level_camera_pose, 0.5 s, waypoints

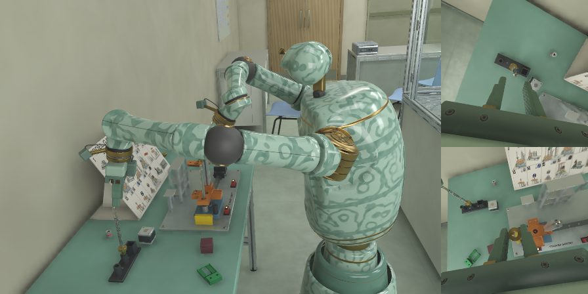R -95 447 1068, -58 81 9, 15 0 99, 23. L -320 485 883, -20 98 -1, -7 0 100, 32. Base. Camera 704, -3 37 93, 100 8 0
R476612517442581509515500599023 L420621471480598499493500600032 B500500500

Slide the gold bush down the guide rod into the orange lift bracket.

R474615522443582509514499599018
